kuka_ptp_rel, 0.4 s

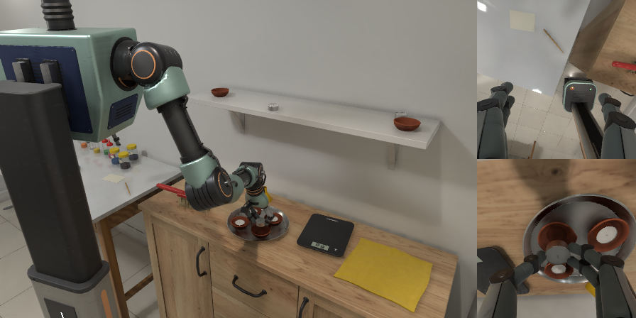R joints -13 25 90 19 -62 -71, 394 -406 73, 25 -8 -97, 30 95 -1, 31, tips 0 -24 146, 12 26 147, -12 24 147. L joints 16 19 99 20 -114 93, 482 335 273, 0 0 -100, 0 -100 0, 126, tips 0 75 145, 12 -74 147, -12 -74 147. Torso joints 940. Base. Camera -648 -700 834, 85 31 -43, 33 -94 -2

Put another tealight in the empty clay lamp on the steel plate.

R: PTP_REL {A1 0.89, A2 -0.98, A3 -3.89, A4 0.08, A5 3.15, A6 -1.59}
R: GRIP(16.0)
